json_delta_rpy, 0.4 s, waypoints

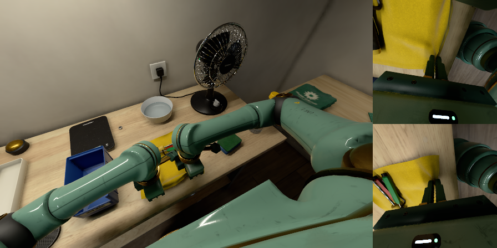R 300 -130 37, -1 0 -100, -100 0 1, 6. L 294 -1 37, -1 0 -100, -100 -1 1, 4. Base. Head -25 50. Camera 115 -33 555, 58 -27 -77, -42 -91 0

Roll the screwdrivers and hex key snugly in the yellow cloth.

{"right": {"position": {"x": -5.9, "y": -0.3, "z": -17.1}, "rotation": {"roll": 0.2, "pitch": -0.4, "yaw": 0.0}}, "left": {"position": {"x": -4.5, "y": -0.4, "z": -17.5}, "rotation": {"roll": -0.1, "pitch": -0.2, "yaw": -0.1}, "grip": 0.00}, "base": {"forward": 0.0, "left": -0.1, "turn_left": 0.0}}
